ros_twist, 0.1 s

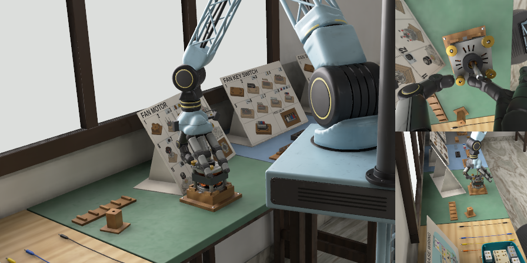R 566 -245 920, 0 0 -100, -84 54 0, 25, tips 0 -26 158, 30 124 157, 0 23 160, -30 125 157. Base. Camera -184 1257 1524, 42 -86 -29, -90 -42 -6

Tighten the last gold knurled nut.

twist: {linear: {x: 0.000, y: 0.000, z: 0.000}, angular: {x: 0.00, y: 0.00, z: 0.00}}
gripper: {position: 0.024}
thumb: {thumb_x: 0.000, thumb_y: 0.010, thumb_z: -0.001}
index: {index_x: 0.000, index_y: 0.000, index_z: 0.000}
middle: {middle_x: 0.000, middle_y: -0.009, middle_z: 0.000}
ring: {ring_x: 0.000, ring_y: 0.000, ring_z: 0.000}
cmd_vel: {linear: {x: 0.000, y: 0.000}, angular: {z: 0.00}}
